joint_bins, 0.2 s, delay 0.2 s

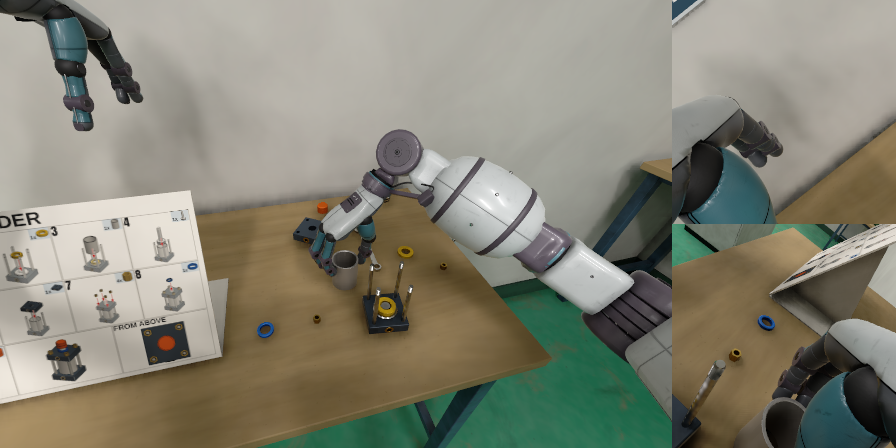R joints 87 37 -51 100 96 -87 -51, 673 -69 914, 0 0 -100, -26 97 0, 50, tips 22 21 153, 34 91 154, 9 92 155. L joints 99 41 -24 106 53 -115 31, 742 306 1233, 0 0 -100, -100 0 0, 119, tips 21 14 152, 30 -130 154, 6 -130 154. Torso joints 400. Base. Camera 234 -8 1363, 79 -7 -61, -9 -100 0

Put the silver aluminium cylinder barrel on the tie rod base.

129 128 129 128 129 127 129 76 128 128 128 128 128 128 128 128 128 128 128 128 128 128 128 128 255 128 128 128 128 128 128 128 128 128 128 128 128 128
